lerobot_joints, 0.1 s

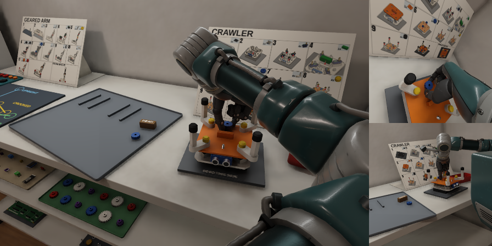R joints 94 20 -83 95 57 -99 89, 592 17 79, 1 2 -100, 94 -33 0, 10, tips 14 29 124, 15 64 125, 6 44 64, -10 41 57, -21 40 52. Torso joints 552. Camera 171 -230 377, 62 59 -53, 68 -73 -1
{"j1.pos": 93.9, "j2.pos": 20.4, "j3.pos": -82.7, "j4.pos": 95.2, "j5.pos": 56.8, "j6.pos": -98.6, "j7.pos": 89.1, "grip.pos": 10, "thumb_x.pos": 13.7, "thumb_y.pos": 29.1, "thumb_z.pos": 124.0, "index_x.pos": 15.1, "index_y.pos": 64.4, "index_z.pos": 124.7, "middle_x.pos": 6.4, "middle_y.pos": 44.1, "middle_z.pos": 64.0, "ring_x.pos": -9.5, "ring_y.pos": 40.8, "ring_z.pos": 57.0, "little_x.pos": -21.4, "little_y.pos": 40.3, "little_z.pos": 52.0, "t1.pos": 552.0}

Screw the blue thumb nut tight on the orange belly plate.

{"j1.pos": 97.8, "j2.pos": 14.7, "j3.pos": -88.0, "j4.pos": 88.8, "j5.pos": 61.4, "j6.pos": -106.7, "j7.pos": 106.6, "grip.pos": 0, "thumb_x.pos": 17.7, "thumb_y.pos": 44.2, "thumb_z.pos": 120.0, "index_x.pos": 17.1, "index_y.pos": 51.6, "index_z.pos": 120.8, "middle_x.pos": 6.4, "middle_y.pos": 44.8, "middle_z.pos": 63.2, "ring_x.pos": -10.5, "ring_y.pos": 41.8, "ring_z.pos": 56.0, "little_x.pos": -21.4, "little_y.pos": 41.3, "little_z.pos": 51.0, "t1.pos": 553.3}
